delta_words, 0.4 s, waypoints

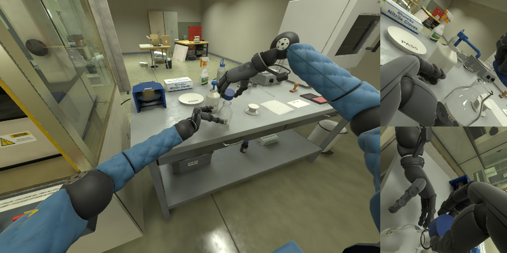R 168 227 520, -5 93 37, -100 -6 3, 37, tips 17 22 123, 26 73 125, 6 78 125, -15 71 121. L 118 336 527, 93 23 29, 30 0 -95, 95, tips 17 10 123, 29 -101 125, 6 -103 125, -18 -103 121. Camera 417, 0 61 79, 100 0 0

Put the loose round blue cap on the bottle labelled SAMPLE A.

R right 0 close 15t501519495i499489498m500491498r500500500 L right 12 down 2 away 6 tipright 1 close 1t500500501i500499500m500500500r500499500
